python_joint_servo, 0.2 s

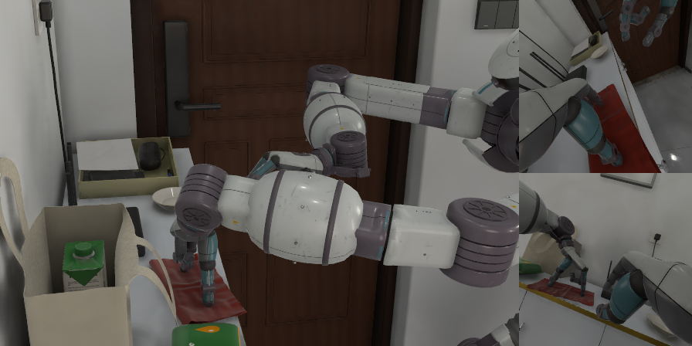R joints 129 39 -95 124 8 -69 104, 781 49 1048, 65 33 -69, 72 2 69, 22, tips 21 28 153, 22 88 155, 9 54 93. L joints 129 35 -88 58 121 -74 -56, 928 200 974, 0 0 -100, -23 97 0, 77, tips 21 8 153, 21 -124 155, 9 -55 93. Torso joints 312. Camera 1044 1404 1679, -18 -91 -37, -98 19 1
right.servo_j([2.250, 0.677, -1.655, 2.168, 0.146, -1.200, 1.814])
right.gripper.move(0.022)
right.move_thumb(0.021, 0.028, 0.153)
right.move_index(0.022, 0.088, 0.155)
right.move_middle(0.009, 0.054, 0.093)
left.servo_j([2.253, 0.609, -1.533, 1.008, 2.108, -1.297, -0.980])
left.gripper.move(0.077)
left.move_thumb(0.021, 0.008, 0.153)
left.move_index(0.021, -0.124, 0.155)
left.move_middle(0.009, -0.055, 0.093)
torso.move(0.312)

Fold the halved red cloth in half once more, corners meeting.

right.servo_j([2.250, 0.676, -1.655, 2.167, 0.146, -1.199, 1.814])
right.gripper.move(0.023)
left.servo_j([2.259, 0.629, -1.552, 1.059, 2.052, -1.199, -0.813])
left.gripper.move(0.075)
left.move_thumb(0.022, 0.006, 0.153)
